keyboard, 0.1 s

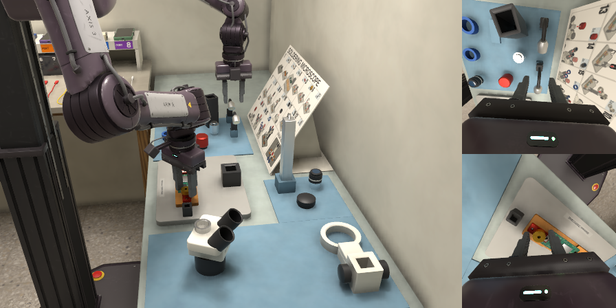R -120 606 897, 1 100 0, -76 1 65, 39. L 4 518 1285, 0 100 0, 99 0 14, 40. Base. Camera 655, 0 49 87, 100 1 0

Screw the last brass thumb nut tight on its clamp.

R> r1 x6
